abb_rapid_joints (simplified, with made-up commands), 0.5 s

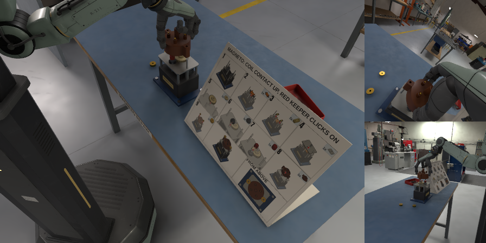R joints 68 -4 119 14 -80 -21, 306 -383 214, 1 1 -100, 70 -71 0, 83, tips 20 6 149, 31 108 150, 8 108 150, -13 51 68. Torso joints 830. Base. Camera -461 -545 738, 63 12 -77, 17 -99 -2
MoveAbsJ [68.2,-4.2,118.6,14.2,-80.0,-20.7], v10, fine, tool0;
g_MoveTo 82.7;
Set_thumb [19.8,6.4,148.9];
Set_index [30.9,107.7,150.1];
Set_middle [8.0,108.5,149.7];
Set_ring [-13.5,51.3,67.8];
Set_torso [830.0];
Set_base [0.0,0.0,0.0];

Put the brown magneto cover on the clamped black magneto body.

MoveAbsJ [68.2,-5.6,113.1,14.6,-73.2,-22.4], v100, fine, tool0;
g_MoveTo 67.7;
Set_thumb [20.6,32.8,147.6];
Set_index [29.9,95.2,150.8];
Set_middle [8.0,95.0,147.9];
Set_ring [-13.4,50.4,68.3];
Set_base [-0.1,0.0,0.0];
